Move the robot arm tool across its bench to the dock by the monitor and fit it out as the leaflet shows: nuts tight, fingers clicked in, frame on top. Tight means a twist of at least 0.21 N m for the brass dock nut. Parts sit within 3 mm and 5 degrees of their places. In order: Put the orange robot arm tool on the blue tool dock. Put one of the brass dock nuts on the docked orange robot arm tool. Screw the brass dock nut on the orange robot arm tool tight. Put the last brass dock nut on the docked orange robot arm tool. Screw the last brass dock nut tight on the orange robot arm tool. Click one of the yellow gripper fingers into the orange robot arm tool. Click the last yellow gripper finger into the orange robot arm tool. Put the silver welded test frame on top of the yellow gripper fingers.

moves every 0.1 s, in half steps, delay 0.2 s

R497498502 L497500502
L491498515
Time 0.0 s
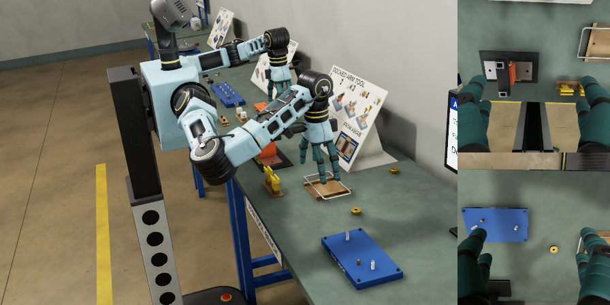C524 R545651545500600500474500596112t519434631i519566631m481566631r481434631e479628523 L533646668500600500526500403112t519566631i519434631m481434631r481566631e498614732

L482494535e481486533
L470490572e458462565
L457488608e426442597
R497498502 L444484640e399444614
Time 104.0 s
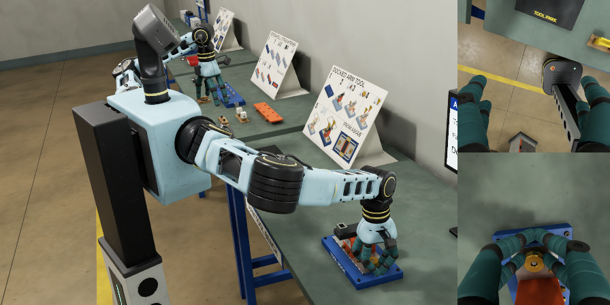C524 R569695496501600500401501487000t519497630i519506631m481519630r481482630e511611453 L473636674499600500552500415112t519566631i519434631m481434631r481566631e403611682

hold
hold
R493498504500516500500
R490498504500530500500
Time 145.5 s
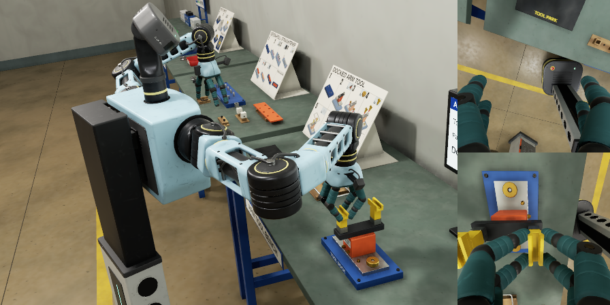C524 R553667516495600500403495475011t519489629i519516630m481516631r481489630e511614453 L473637675499600500552500415112t519566631i519434631m481434631r481566631e403611682

hold
hold
R496496500t500517492i500470483m500470483r500527484
R496498500t500506498i500489496m500489496r500510496
R494496499t500499500i500501500m500501500r500499500
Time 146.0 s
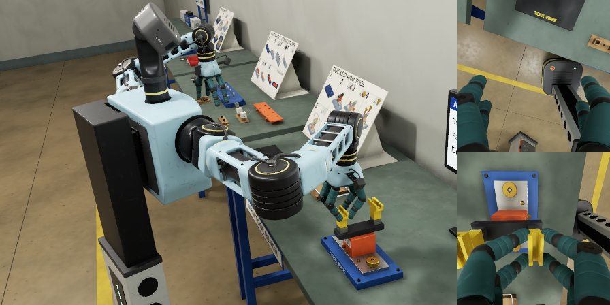C524 R553667515495600500403495475012t519488630i519516630m481516631r481488630e510614453 L474637675499600500552500415112t519566631i519434631m481434631r481566631e403611682

Rt500497500i500503500m500503500r500497500
R496494500t500496500i500505500m500505500r500496500
R497492499t500481501i500518500m500518500r500481500
R498478501t500467500i500528500m500528500r500465499
R502460506t500460500i500537500m500536500r500459499
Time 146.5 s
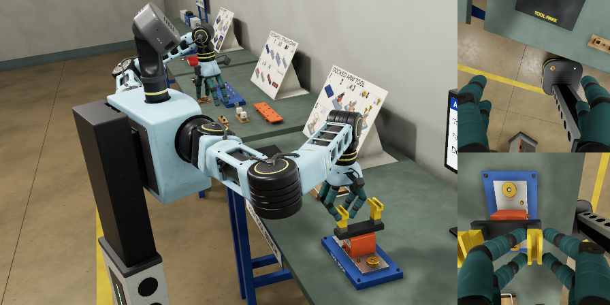C524 R553666516495600500403495475033t519477631i519526631m481526631r481478631e510613453 L473637675499600500552500415112t519566631i519434631m481434631r481566631e403611682

R503446538t500466500i500535500m500534500r500463500
R505444578t500480500i500523499
R504468621499502498500t500490500i500512499r500489500
R503496650
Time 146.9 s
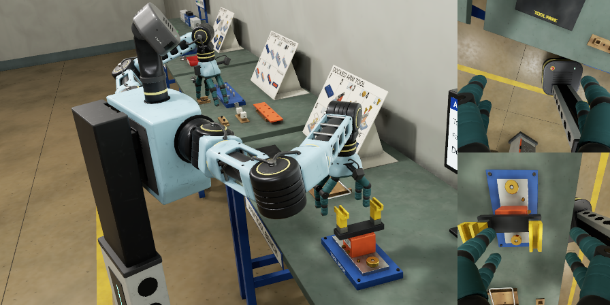C524 R554658522495600500403495476108t519438631i519562631m481562632r481437631e515614455 L473637675500600500552500415112t519566631i519434631m481434631r481566631e403611682

R504522663501500497500
R507534667502500496500e603530631
R508542666502500496500e587528637
R510546664
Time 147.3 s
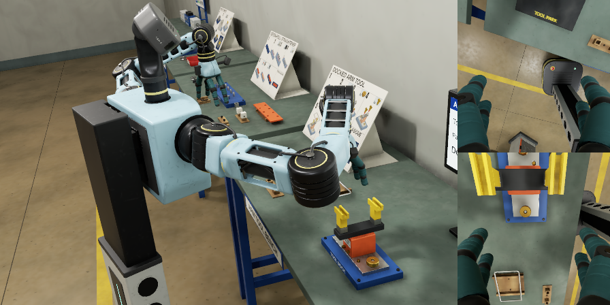C524 R556661548495600499403495476112t519435631i519564631m481564631r481436631e535619473 L473637675499600500552500415112t519566631i519434631m481434631r481566631e403611682

R510552664501500494500
R511554666
R512554668
R514556667504500495500
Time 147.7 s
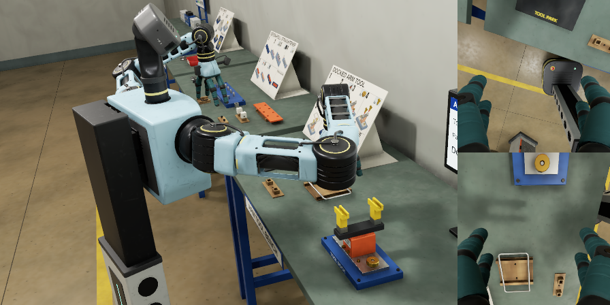C524 R559669574497600499403496476112t519435631i519564631m481564631r481436631e546624496 L473637675499600500552500415112t519566631i519434631m481434631r481566631e403611682

R514568652
R515582631503502493500
R510586591
R507576552
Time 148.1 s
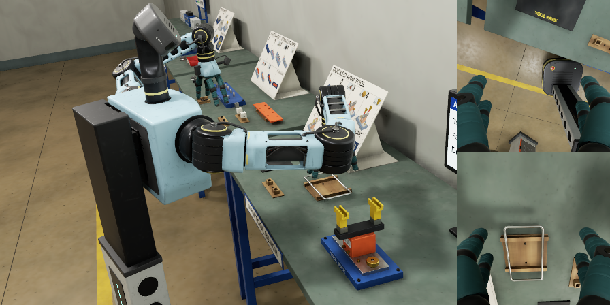C524 R562679596497600499403497476112t519435631i519564631m481564631r481436631e548628521 L473637675499600500552500415112t519566631i519434631m481434631r481566631e403611682

R504552521
hold
hold
hold
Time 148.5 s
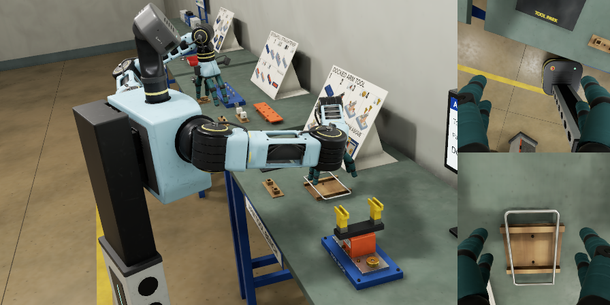C524 R563688603499600499403499477112t519435631i519564631m481564631r481436631e546631528 L473637675500600500552500415112t519566631i519434631m481434631r481566631e403611682

hold
R499500498
R498508497
R498520497502498499500
R498538494
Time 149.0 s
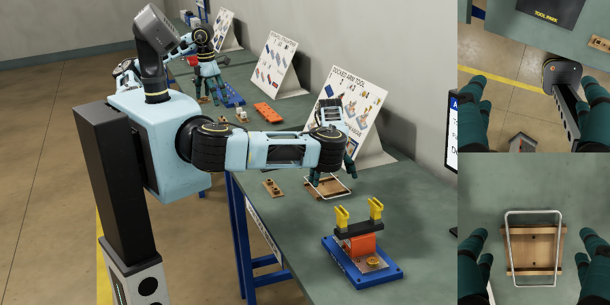C524 R564689604500600500403500477112t519435631i519564631m481564631r481436631e546632528 L473637675500600500552500415112t519566631i519434631m481434631r481566631e403611682

R500552493
R502556492503498501500
R502550492
R500536493
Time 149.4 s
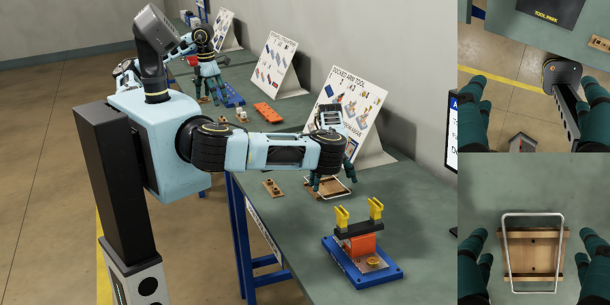C524 R564695603500600500403500476112t519435631i519564631m481564631r481436631e545635528 L473637675500600500552500415112t519566631i519434631m481434631r481566631e403611682

R498518494
hold
hold
hold
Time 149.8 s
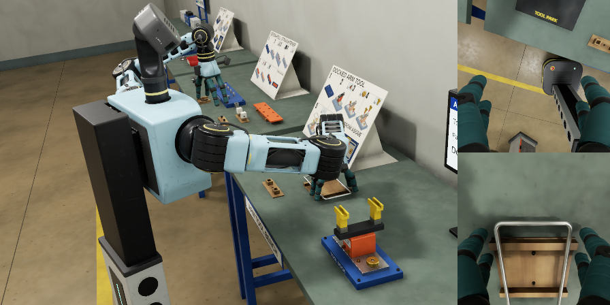C524 R564701602500600501403500476112t519435631i519564631m481564631r481436631e545636527 L473637675500600500552500415112t519566631i519434631m481434631r481566631e403611682

hold
hold
hold
R497500499
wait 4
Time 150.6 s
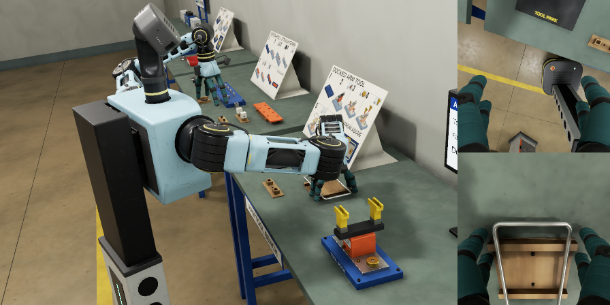C524 R563701603500600501403500476112t519435631i519564631m481564631r481436631e545637527 L473637675500600500552500415112t519566631i519434631m481434631r481566631e403611682

Rt500505500i500494500m500496500r500505500
hold
Rm500496500
Rt500504500i500495500m500496500r500504500
Rt500504500i500495500m500496500r500504500
Rt500504500i500495500m500496500r500504500
Rt500504500i500495500m500496500r500504500
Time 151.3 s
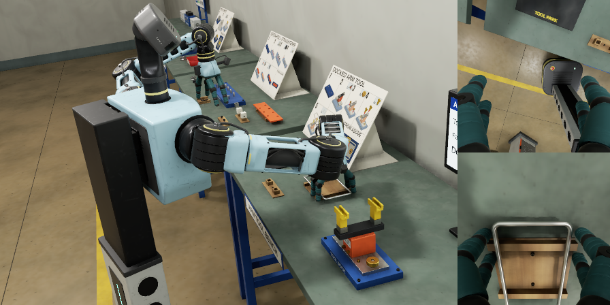C524 R563701603500600501403500476099t519442631i519557631m481559632r481442631e545637527 L473637675500600500552500415112t519566631i519434631m481434631r481566631e403611682

Rt500504500i500495500m500496500r500501500
Rt500499500i500500501r500499500
Rm500497500
Rt500507501i500489501m500492501r500510501
Rt500520501i500470500m500473501r500529501
R501486497t500532499i500454494m500456496r500546496
R501464497t500533498i500450492m500452493r500549494
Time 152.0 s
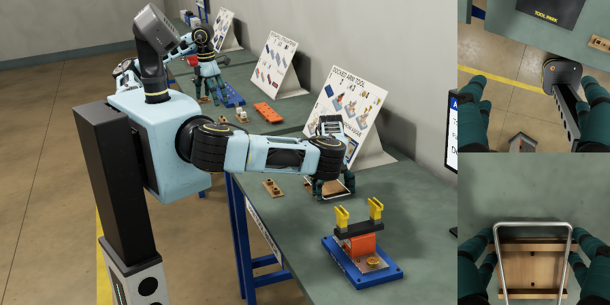C524 R563701602500600501403500476091t519446631i519553631m481553632r481445631e545637527 L473637675500600500552500415112t519566631i519434631m481434631r481566631e403611682

R502432485
R504400462m500452493
R507382425
R506384387
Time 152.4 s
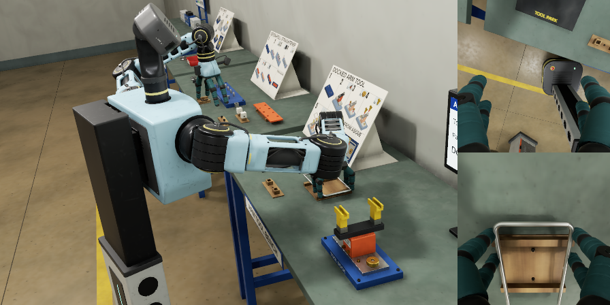C524 R564693601500600501403500476089t519448631i519553631m481552632r481447632e546633525 L473637675499600500552500415112t519566631i519434631m481434631r481566631e403611682

R507398355
R508412338498500501500
R508424331
R504428331
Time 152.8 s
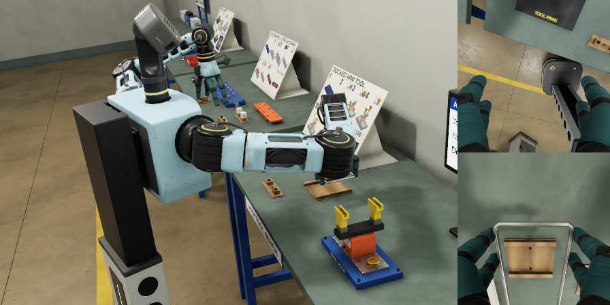C524 R564676581501600502403501476089t519448631i519553631m481552632r481447632e548627505 L473637675500600500552500415112t519566631i519434631m481434631r481566631e403611682

R503430330
R507432332
R511432327
R510432325
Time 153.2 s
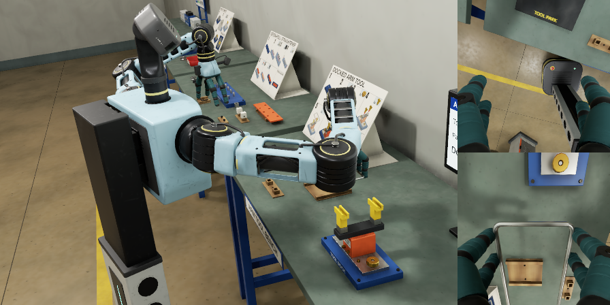C524 R565664555501600502403501475089t519448631i519553631m481552632r481447632e540621481 L473637675499600500552500415112t519566631i519434631m481434631r481566631e403611682

R511434324
R514438325
R512466333
R509506350
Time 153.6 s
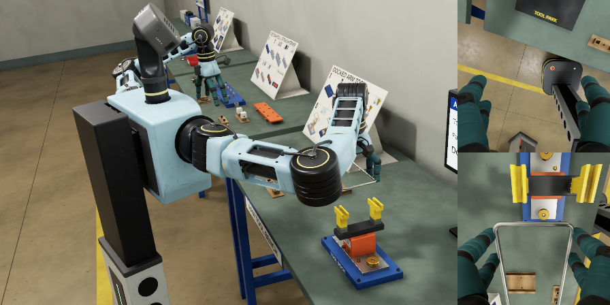C524 R566654527500600502403501475089t519448631i519553631m481552632r481447632e525616463 L473637675499600500552500415112t519566631i519434631m481434631r481566631e403611682

R503542386
R500558429
R498552468
hold
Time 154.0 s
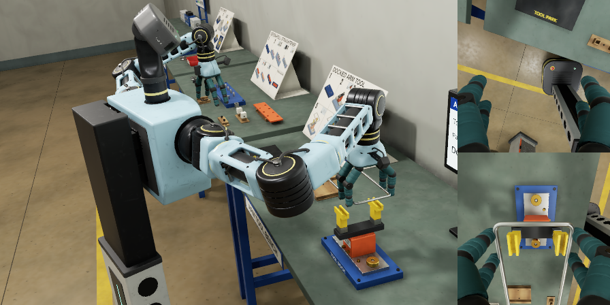C524 R567656508500600501403500475089t519448631i519553631m481552632r481447632e512613453 L473637675499600500552500415112t519566631i519434631m481434631r481566631e403611682

R498514497
hold
hold
hold
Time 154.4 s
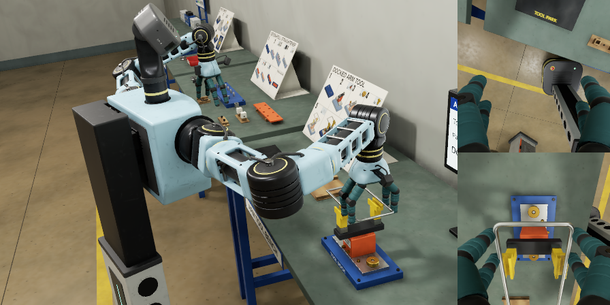C524 R567662506500600501403500475089t519448631i519553631m481552632r481447632e510613453 L473637675499600500552500415112t519566631i519434631m481434631r481566631e403611682

hold
hold
R498498501
R497498502
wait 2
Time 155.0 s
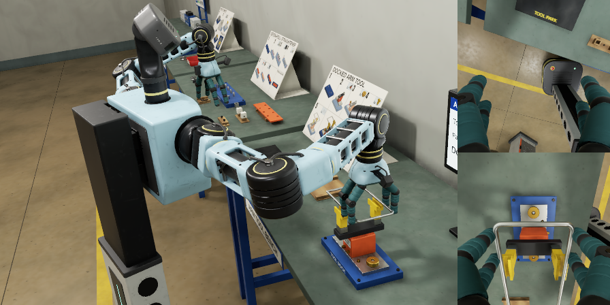C524 R567662506500600501403500476089t519448631i519553631m481552632r481447632e510613453 L473637675499600500552500415112t519566631i519434631m481434631r481566631e403611682

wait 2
R496502498503500498500
R493508497506500498500
R492512495506500498500
R492514495
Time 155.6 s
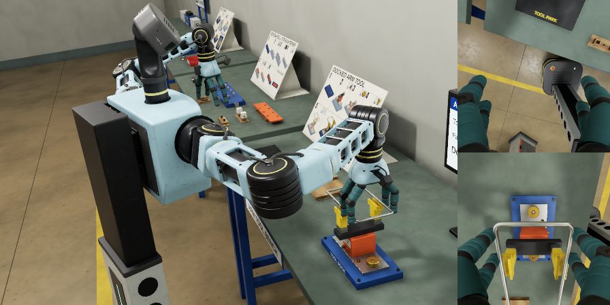C524 R566663506500600502403501476089t519448631i519553631m481552632r481447632e509613452 L473637675499600500552500415112t519566631i519434631m481434631r481566631e403611682

R493514497502500499500
R494512499
R496512500
R494514499e499506498
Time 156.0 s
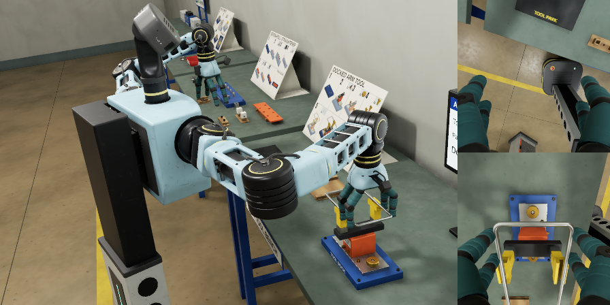C524 R566665505501600503403502476089t519448631i519553631m481552632r481447632e508612452 L473637675499600500552500415112t519566631i519434631m481434631r481566631e403611682

R496496498
hold
hold
hold
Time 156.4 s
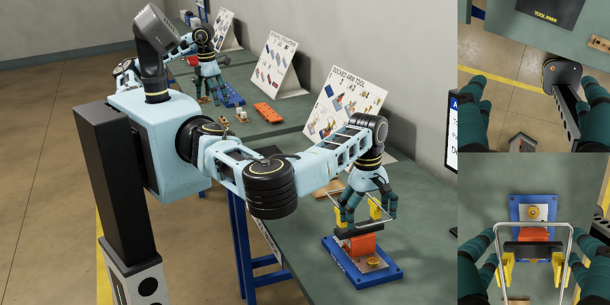C524 R566665505500600504403501476089t519447631i519552631m481552632r481447632e508613452 L473637675499600500552500415112t519566631i519434631m481434631r481566631e403611682

hold
hold
R494494499m500454494r500547494
R496490498
R496490498
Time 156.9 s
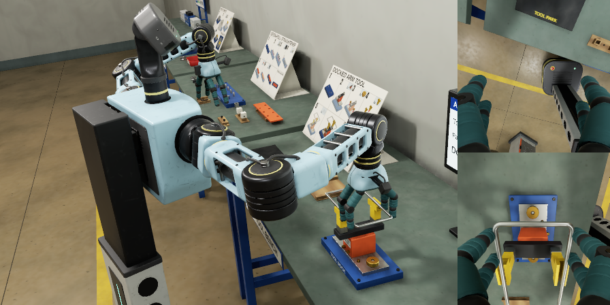C524 R566665505501600503403502476089t519447631i519552631m481552632r481447632e508613452 L473637675499600500552500415112t519566631i519434631m481434631r481566631e403611682

hold
hold
hold
hold
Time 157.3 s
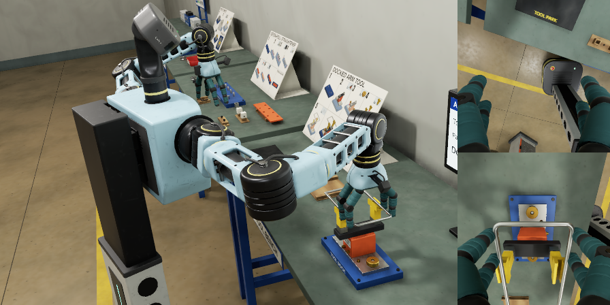C524 R565664505501600503403502476089t519448631i519552631m481552632r481447632e507613451 L473637675499600500552500415112t519566631i519434631m481434631r481566631e403611682

R500496500501498494500
R501496502501498490500
R501500502
R501508502
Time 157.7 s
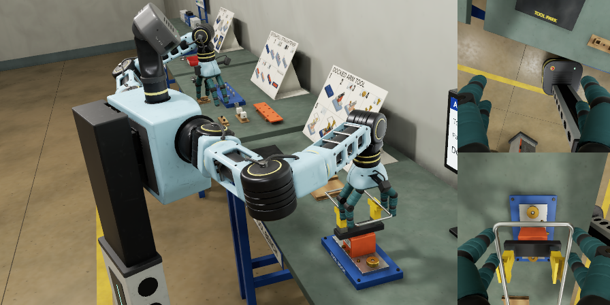C524 R566664505504600503403505475089t519448631i519552631m481552632r481447632e507613451 L473637675499600500552500415112t519566631i519434631m481434631r481566631e403611682

R499512498
R499512498
R499510498
R496508498
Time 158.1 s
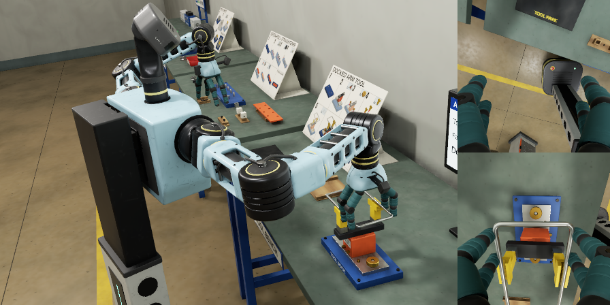C524 R566665505505600503403506475089t519447631i519552631m481552632r481447632e506613451 L473637675499600500552500415112t519566631i519434631m481434631r481566631e403611682

R496506498
hold
hold
hold
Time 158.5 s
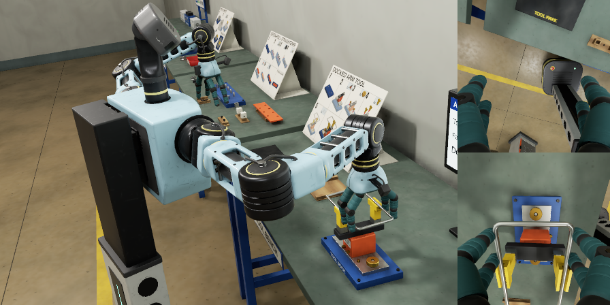C524 R566666505505600504403506475089t519447631i519552631m481552632r481447632e506613451 L473637675499600500552500415112t519566631i519434631m481434631r481566631e403611682

Rt500516501i500474500m500476500r500524501
R497500499t500501500i500501500m500501500r500501500
Rt500498500i500502500m500502500r500498500
R497496499t500496500i500504500m500504500r500496500
R497482499t500489500i500510500m500510500r500490500
R497462499t500489500i500511500m500512500r500488500
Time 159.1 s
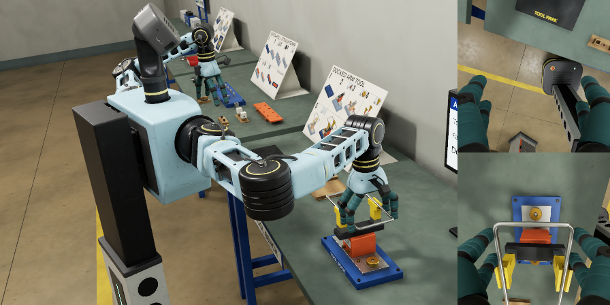C524 R566666505505600503403506475095t519444631i519555631m481555631r481444631e506613451 L473637675499600500552500415112t519566631i519434631m481434631r481566631e403611682

R493434493t500492500i500508500m500508500r500493500
R483414485t499498501i500503500r500498500
R459412469
R435424458t500501500
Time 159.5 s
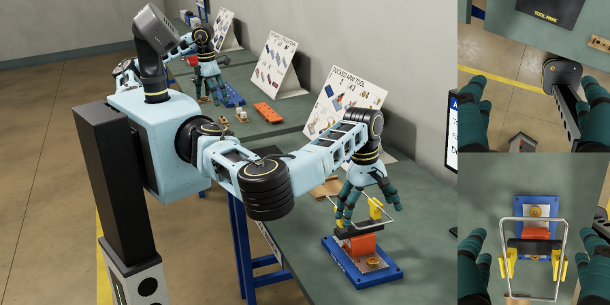C524 R565656504506600504403506475112t519434631i519565631m481565632r481434631e506612451 L473637675499600500552500415112t519566631i519434631m481434631r481566631e403611682

R422444452t500501500
R426464455
R449480468
R472492482
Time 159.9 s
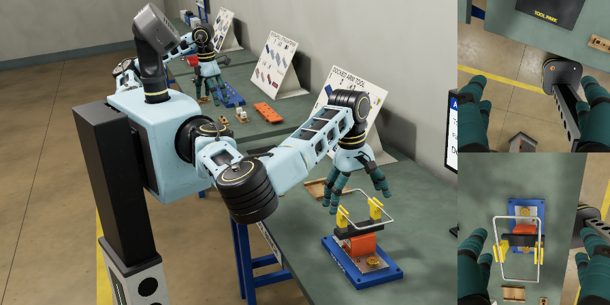C524 R554647497506600504403507475112t519435631i519565631m481565632r481435631e494611447 L473637675499600500552500415112t519566631i519434631m481434631r481566631e403611682

hold
hold
hold
hold
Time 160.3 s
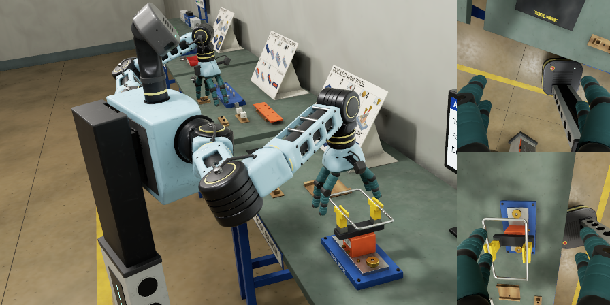C524 R552647496505600503403506475112t519435631i519565631m481565632r481435631e491611447 L473637675499600500552500415112t519566631i519434631m481434631r481566631e403611682

hold
hold
R496498498
hold
hold
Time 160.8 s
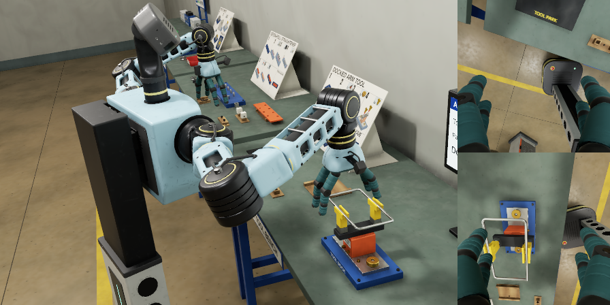C524 R552647496505600503403506475112t519435631i519565631m481565632r481435631e491611447 L473637675499600500552500415112t519566631i519434631m481434631r481566631e403611682

hold
hold
hold
hold
